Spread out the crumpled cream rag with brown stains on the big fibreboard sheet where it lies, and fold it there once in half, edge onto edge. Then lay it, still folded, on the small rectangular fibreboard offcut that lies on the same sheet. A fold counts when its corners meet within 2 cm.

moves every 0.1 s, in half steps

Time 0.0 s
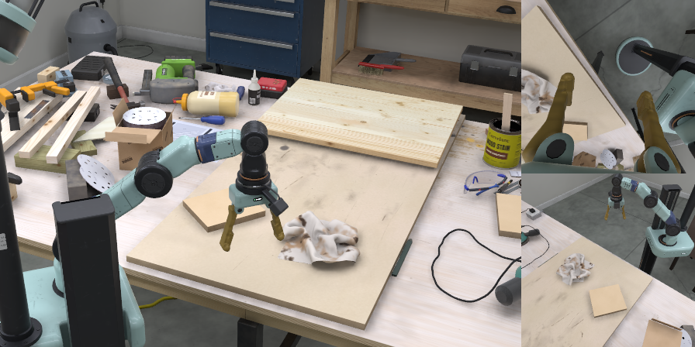C529 R503715566500600500407500463100e456675565

R500500500500500500460
R510510508497492497460
R531526519494482491460
R552544536487468483460
R571560552483456476460
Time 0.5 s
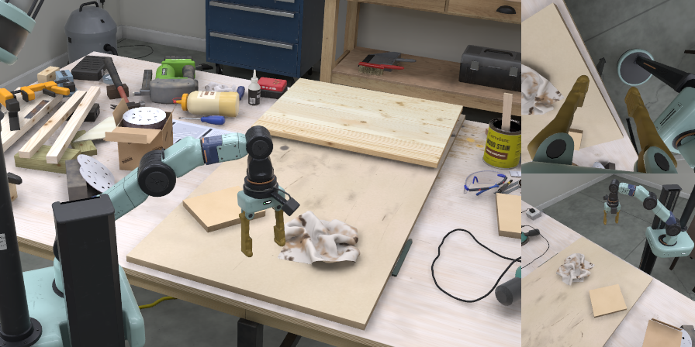C529 R511722571509599494415504447060e457676568

R577568570481446473460
R575568581482438472460
R564564591482434470460
R552560601484432470500
R538558610486432470500
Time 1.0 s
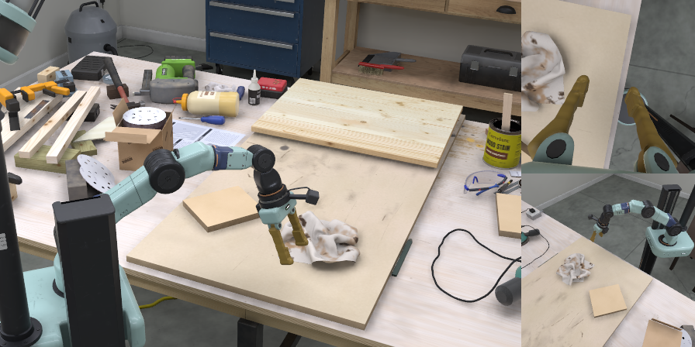C529 R528740595538592490460507409057e459682580

R525556616487430473500
R511550621491430476465
R497548620493432476500
R488540606496442481500
R486530585497454485500
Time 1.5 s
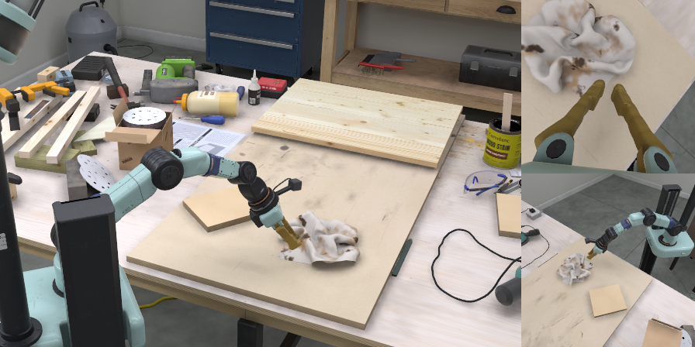C529 R529751622555583508512501401013e456686590

R491520553500470492500
R495508522501486496500
hold
hold
R500502500
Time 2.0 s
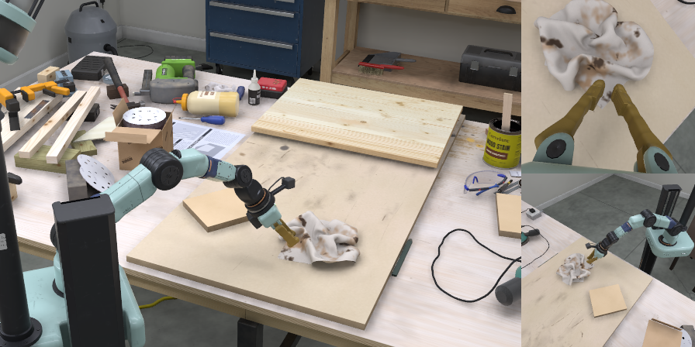C529 R527754629557581515526500403013e456687592

R502514502
R503526505
R503534507
R503532507
R501518504
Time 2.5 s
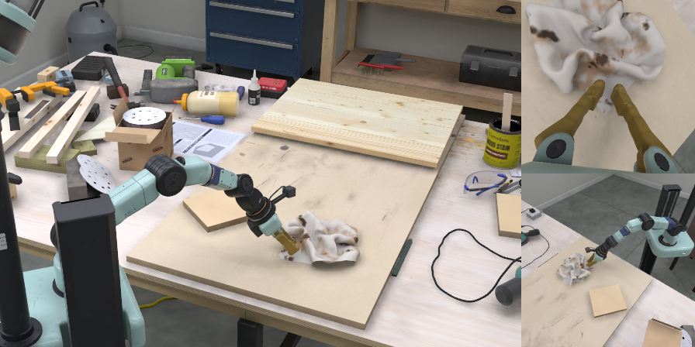C529 R528761630557581515526500403013e457692593

hold
hold
R500500500
R500506500
R500510500
R500512500
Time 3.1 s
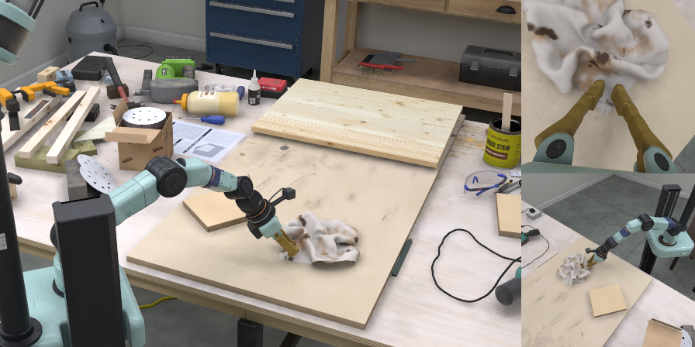C529 R528762630557581515526500403013e457693594

R500512500
R500510500
R500500500
hold
hold
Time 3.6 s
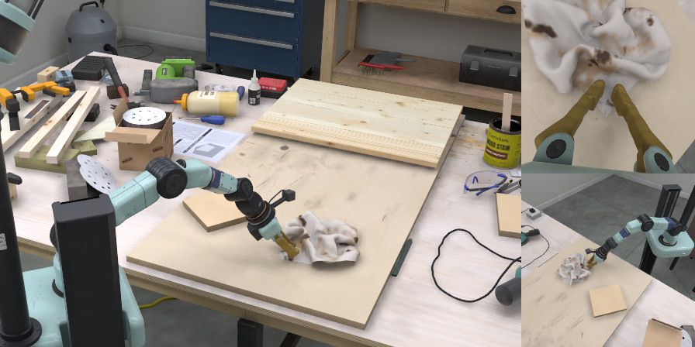C529 R528763630557581515526500403013e458693594

hold
hold
hold
R500504500
R497506495
R479506483
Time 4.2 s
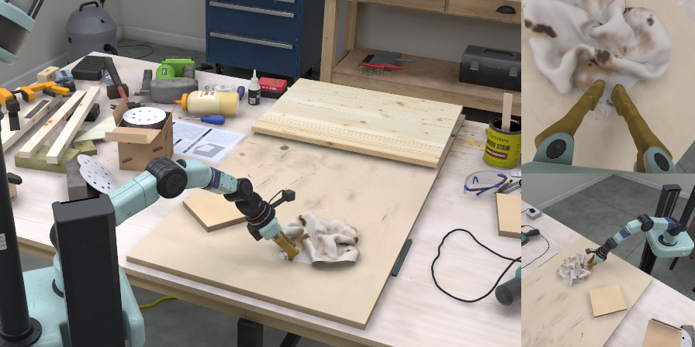C529 R528763630557581515526500403013e457693594

R462506469
R447506460
R442506455
R440506455
R440506457
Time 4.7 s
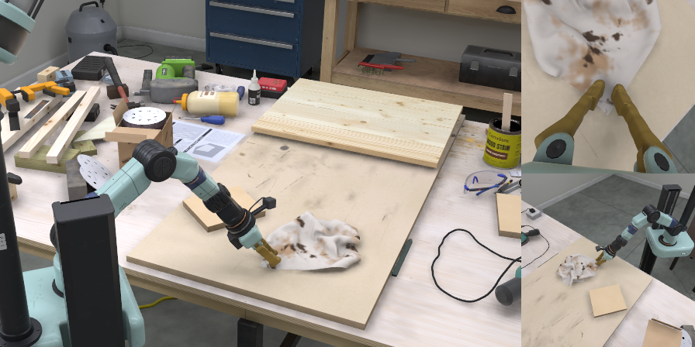C529 R515763620558580515526500403013e452680589

R440506457
R440506455
R442506457
R449506463500500502500
R468506477
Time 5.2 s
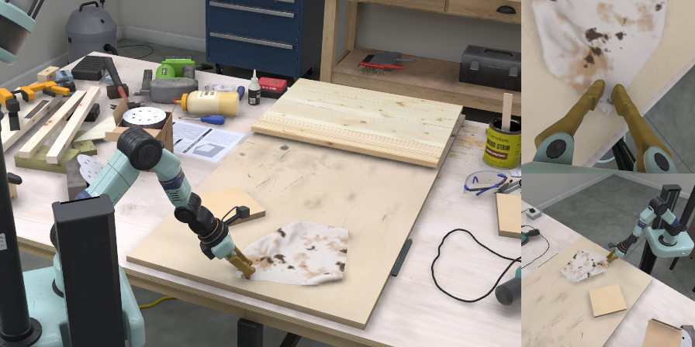C529 R501763609558580516526500403013e446672585

R486506491
R497506497
hold
hold
R500482500
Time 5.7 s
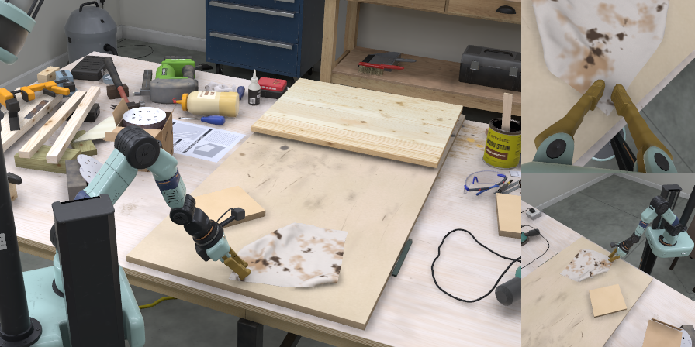C529 R499763608557580516526500403013e445671584

R505458503
R531450527499498494500
R556460553499498487500
R569474572499498485500
R568484582501496488500
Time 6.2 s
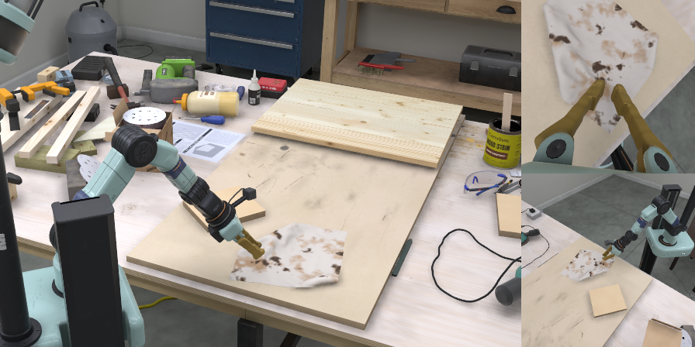C529 R509754618562577515527498404013e445672586

R561490589502492490500
R550494592504490491500
R537506594505488495500
R524520589507488497500
R515536556
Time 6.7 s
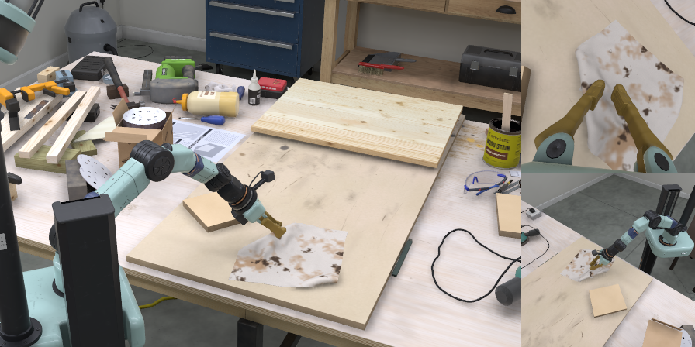C529 R520755641564573522534499406013e451686597

R506544522502496498500
R501538506
R499524504
R495512513
R488504526
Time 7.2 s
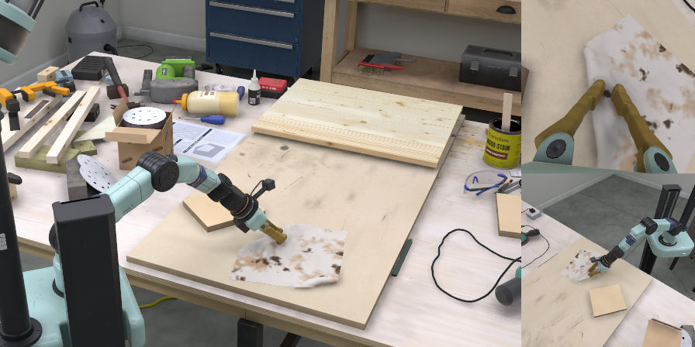C529 R521763644564573524536500407013e452693600

R483504539
R479504549
R477502550
R480504547
R487504530
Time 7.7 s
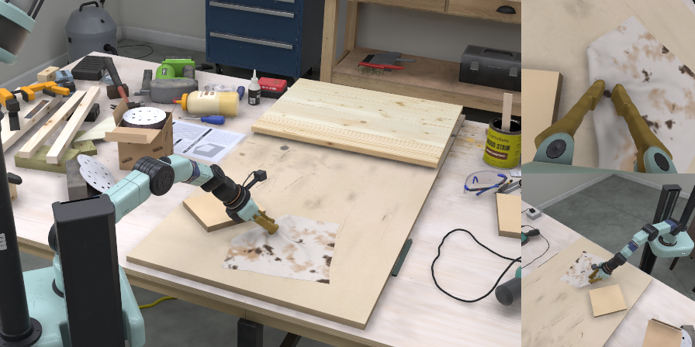C529 R515763657564573524536500407013e449700605

hold
hold
hold
R502478500
R506454493
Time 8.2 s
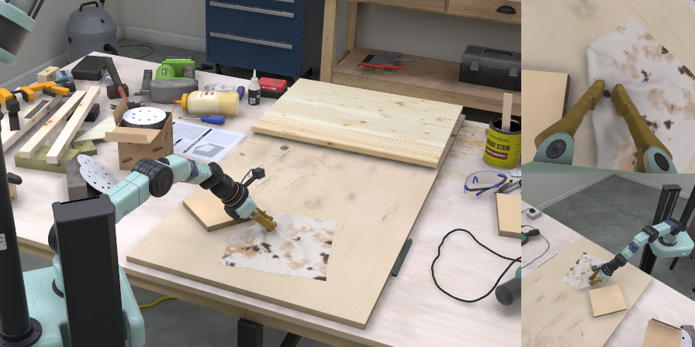C529 R515762658564573524536500407013e448700606

R527452467500506500500
R548464439500512500500
R561480423500514500500
R565494416500516500500
R562500411498516500500
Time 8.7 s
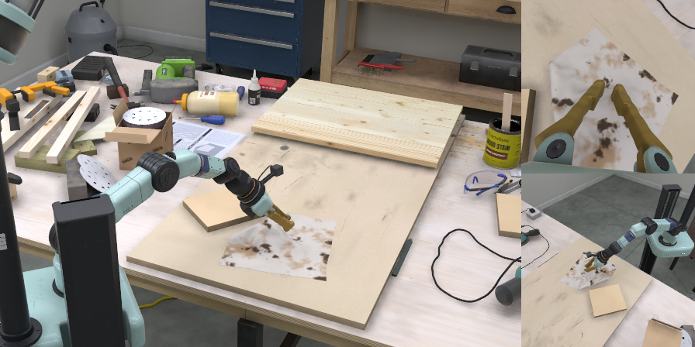C529 R527753643566573519527500404013e453693599

R558500408498518500500
R553500405498518500500
R549502404500516498500
R544512409500516498500
R537524422498514500500
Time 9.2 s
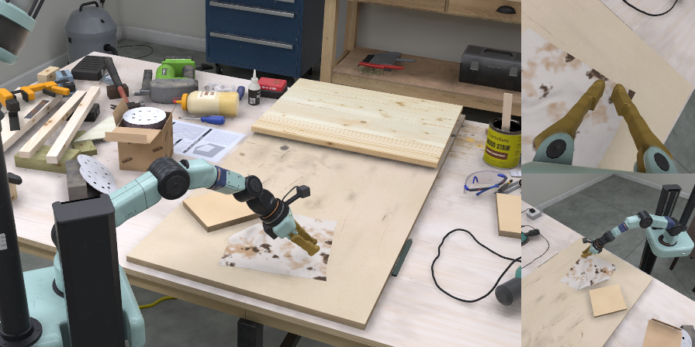C529 R541754618568573509513501401013e460692589

R520538453498508500500
R507544485
R500536498
R499524496
R499512484500504500500
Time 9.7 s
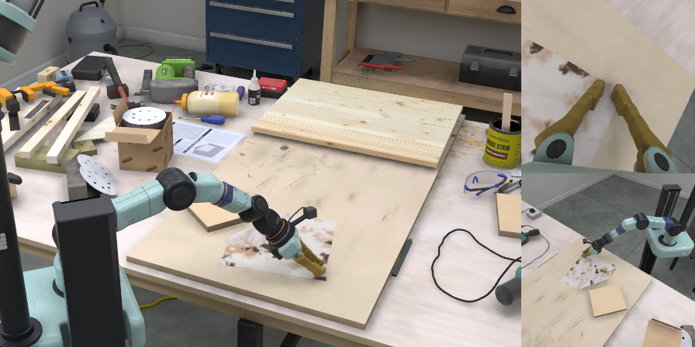C529 R544763611569572506509500400013e463696587

R501506467500506500500
R504506454500508502500
R506506444500510502500
R505506438498512502500
R503506437498512500500
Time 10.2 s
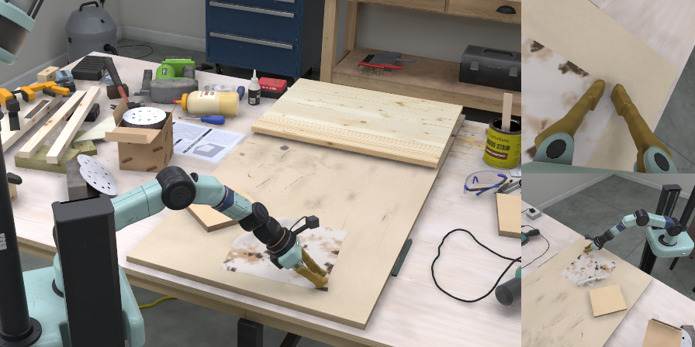C529 R544763600569573501502500400013e464693583

R503506439500512500500
R503506446500510502500
R503506466498508502500
hold
hold
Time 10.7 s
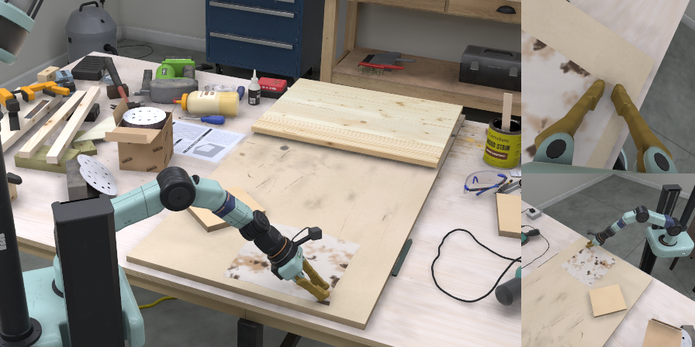C529 R545763589569572496495500400013e464691579

R500506498
hold
hold
R500484498500500502517
R501460506
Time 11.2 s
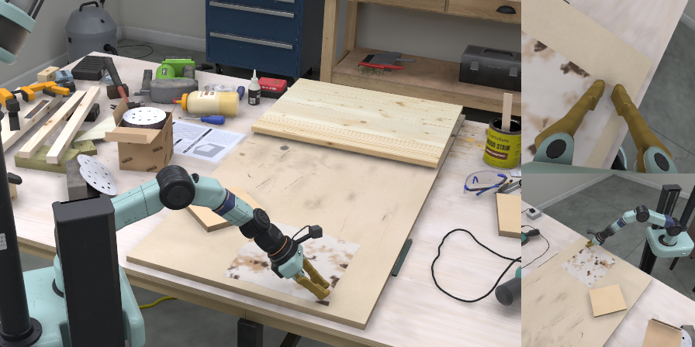C529 R545760589568573496495500400013e464690578

R500452539500494500500
R494460576498488498500
R491478602499484496500
R486494614498482498500
R479502618498482498500
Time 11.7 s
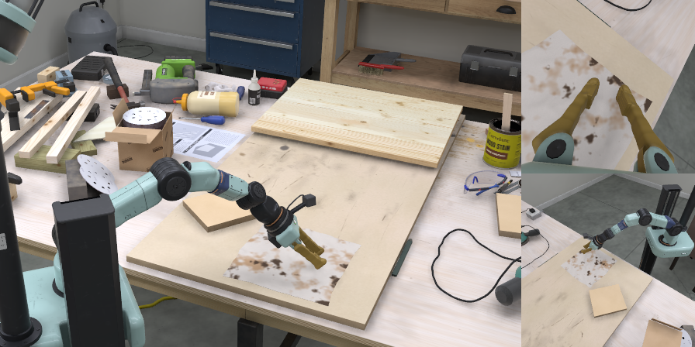C529 R542754612570572503507498400030e461690586

R471502617500482498500
R461504614502480500500
R456506611502480500500
R449506608502480500500
R443506604502480502500
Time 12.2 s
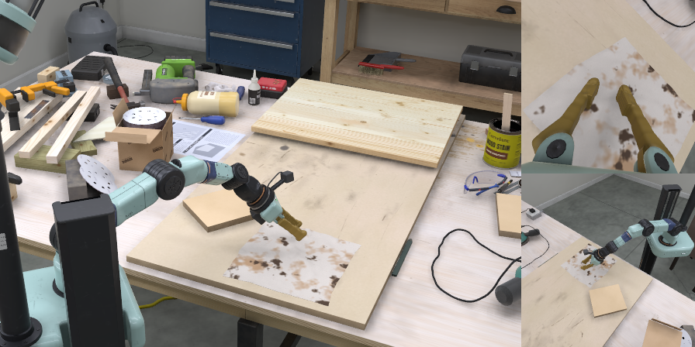C529 R531755642568571515523498403030e455697599

R436508599502478502500
R435508593502480502500
R445506574502484502500
R460504555502488502500
R480502528
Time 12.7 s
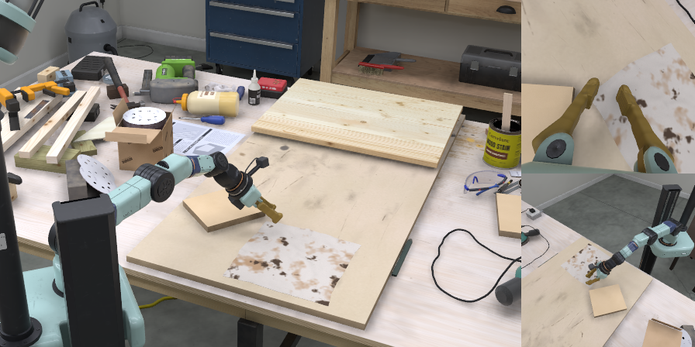C529 R517756661565572524536499407030e449704607

R494502509
hold
hold
R499516504502498498500
R496534507
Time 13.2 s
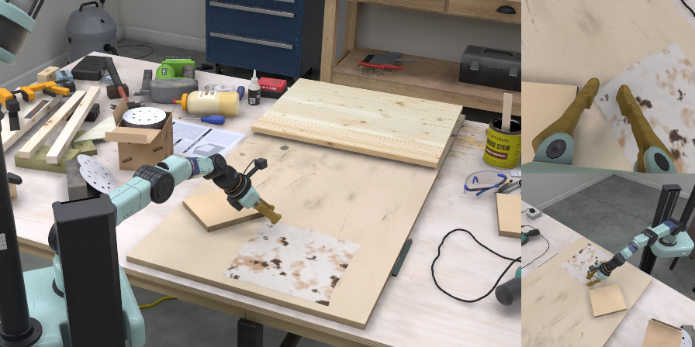C529 R516759662564572526538500407030e449705607

R496536507500500498500
R499528504
R500516500
hold
hold
hold
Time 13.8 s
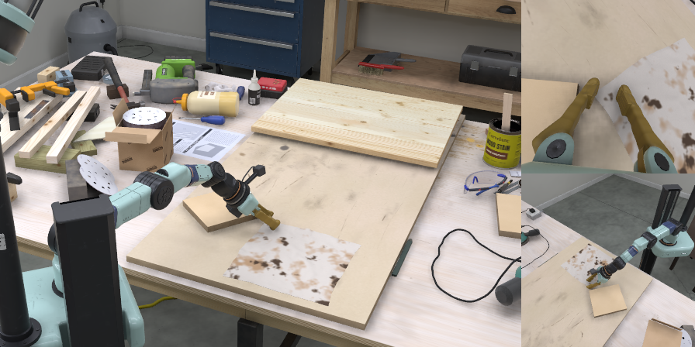C529 R516763663565571526537500407030e448709608

R500508500500500502490
R500508500500500502490
R500508500498500500490
hold
R500508500500500502490
R502506498500500502490
R502506498500500502490
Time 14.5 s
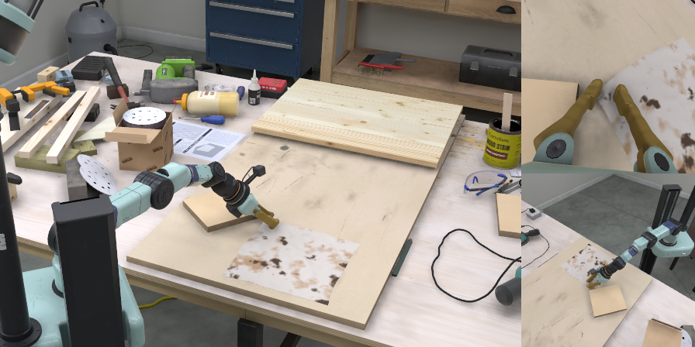C529 R516763663565571526538500407019e448709608

R500506500500500500491
R500506500500500500495
hold
hold
hold
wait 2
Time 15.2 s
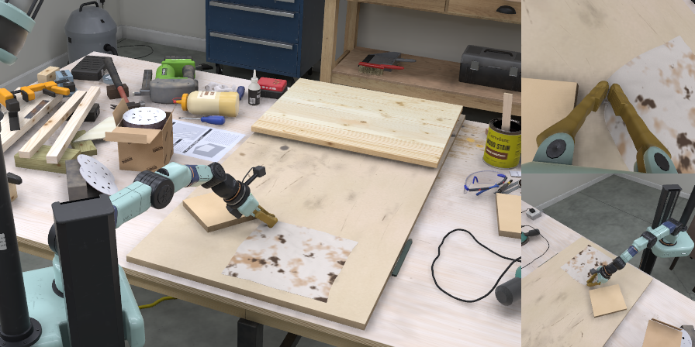C529 R516763663565571526538500407002e449709608

R501490496
R504478489
R509470475500502500500
R514472462500506500500
R518478455500512502500
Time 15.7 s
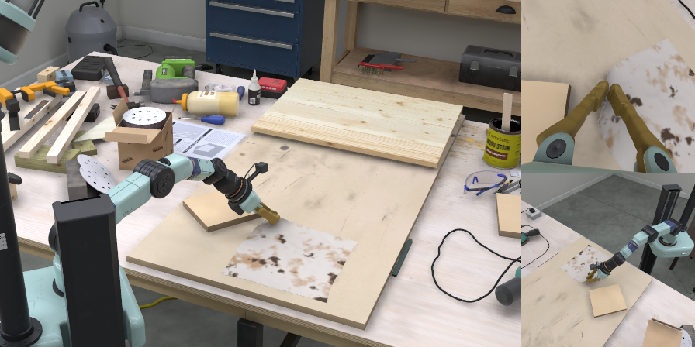C529 R517759659565571526537500407002e449700605

R522486454498518502500
R523492458498520502500
R520496465500516500500
R511498478500510500500
hold
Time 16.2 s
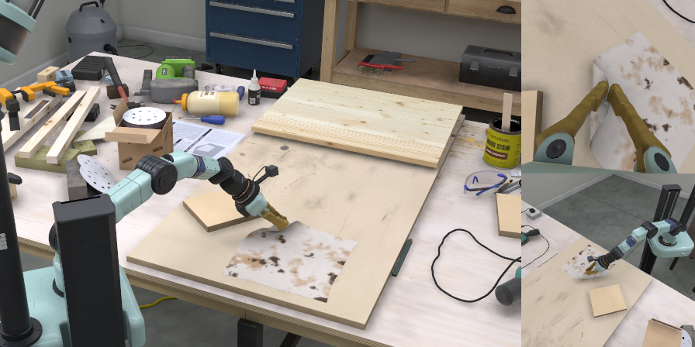C529 R523756648567572516523500403002e451697603

hold
hold
hold
hold
hold
hold
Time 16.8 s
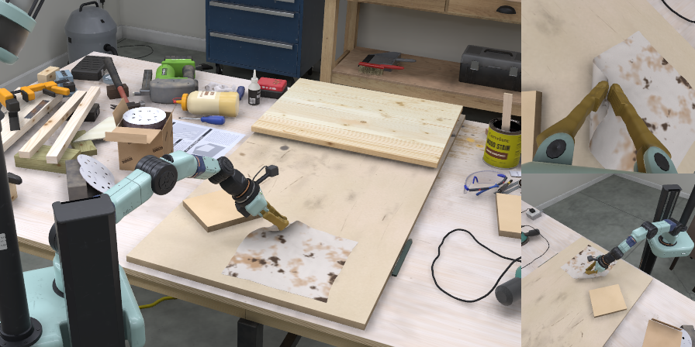C529 R523756648568572515522500403002e451697603

hold
hold
hold
hold
hold
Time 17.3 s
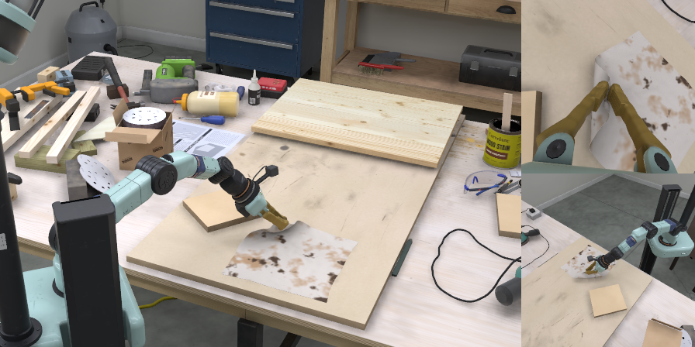C529 R523756648568572515522500403002e451697603

hold
hold
hold
hold
hold
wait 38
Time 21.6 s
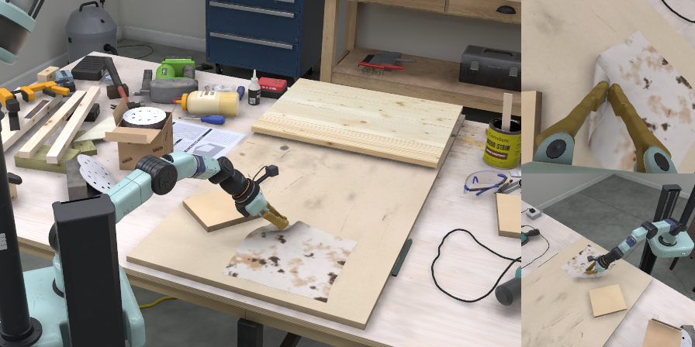C529 R523756648568572515523500403002e451697603

hold
R512496482500508500500
R522494462500516500500
R525494448500518502500
R525494442500518502500
R523494439500522502500
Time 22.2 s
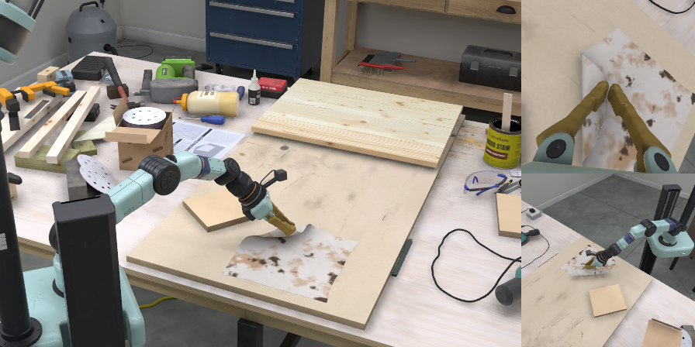C529 R528754638568573507511500401002e453695600

R519496439500526502500
R517498438499528504500
R515500438499530504500
R515500438499528504500
R513498437499526504500
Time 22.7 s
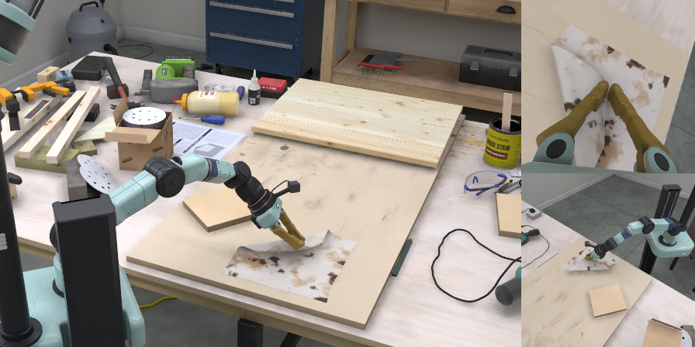C529 R532754623566575492488500401002e456695596

R507498436501528504500
R502498433501530504500
R493500435501532506500
R482500439502534509500
R468500446506532511500
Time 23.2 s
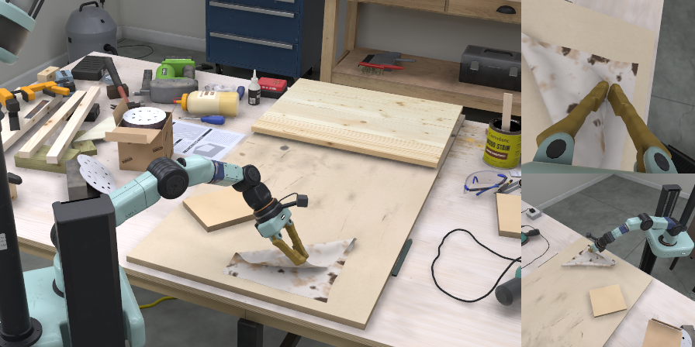C529 R532754605556579475459501409002e458692592

R457500454509530514500
R448500464509528516500
R446500476507526516500
R444500486509528516500
R442500492511530517500
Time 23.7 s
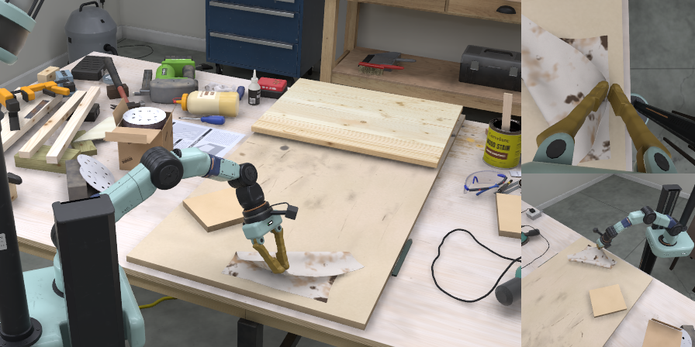C529 R519753596538587470437501423002e456684588

R443498500511532515500
R445494511512534513500
R451490526512534511500
R460490536512534511500
R468492536510528510500
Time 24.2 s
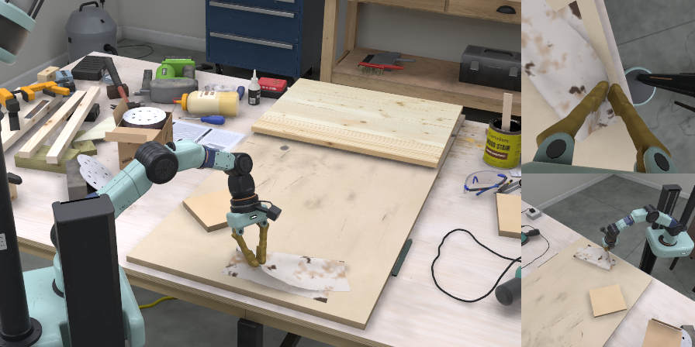C529 R506751600520594471416501445002e454682589

R475494530509522508500
R486498517505512505500
R495500505502504502500
hold
hold
hold
